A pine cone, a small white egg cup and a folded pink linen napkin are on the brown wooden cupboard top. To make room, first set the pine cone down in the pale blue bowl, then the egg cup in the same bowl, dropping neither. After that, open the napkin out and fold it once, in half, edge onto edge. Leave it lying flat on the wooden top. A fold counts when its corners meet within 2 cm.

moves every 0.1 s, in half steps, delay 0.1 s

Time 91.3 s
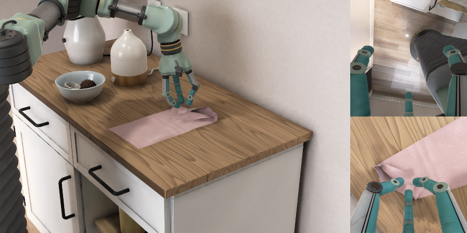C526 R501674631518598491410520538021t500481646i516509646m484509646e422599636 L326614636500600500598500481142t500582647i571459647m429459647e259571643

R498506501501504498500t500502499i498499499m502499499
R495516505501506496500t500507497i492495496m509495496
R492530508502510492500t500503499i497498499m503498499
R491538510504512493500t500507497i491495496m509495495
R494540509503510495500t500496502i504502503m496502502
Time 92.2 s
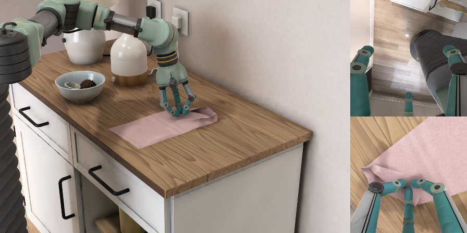C526 R500684634522597491414524545012t500485646i512507645m488507645e419609637 L326614636500600500598500481142t500582647i571459647m429459647e259571643

hold
Ri502502501
Ri502502501m499501501
Ri503502501m498501501
Rt500497500i505503501m496502501
R501498498i506504501m495502501
R504498501t500497500i507504501m494503501
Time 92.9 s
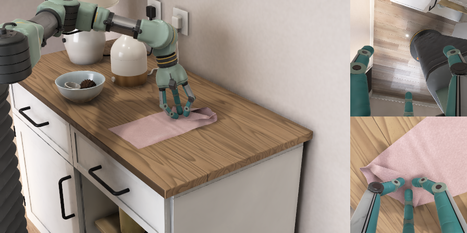C526 R500684634522597491414524545019t500481647i514508646m485509646e419609637 L326614636500600500598500481142t500582647i571459647m429459647e259571643

R506498502t500497500i508505501m493504501
R506498502t500497500i509505501m493504500
R506500502498500501500t500496500i509506501m493505500
R506500502t500496500i509505501m493504500
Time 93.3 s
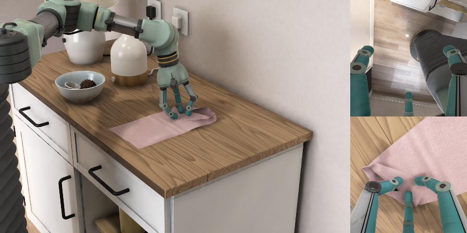C526 R501684635522597491414524545031t500477647i520512646m479512646e420609637 L326614636500600500598500481142t500582647i571459647m429459647e259571643

R506498502t500496500i509506501m493504500
R506498502t500495500i510506501m492504500
R506498502t500495500i510506501m493504500
R506500502t500495500i510506501m493504500
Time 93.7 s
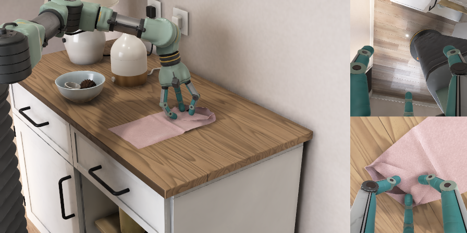C526 R502684636522597490414524545047t500471647i528516646m471517646e421609637 L326614636500600500598500482142t500582647i571459647m429459647e259571643

R506500502t500496500i509505501m499501501
R506500502t500495500i509505501
R506500502498500499500i508505501
R506500502t500495500i508506501m499501500
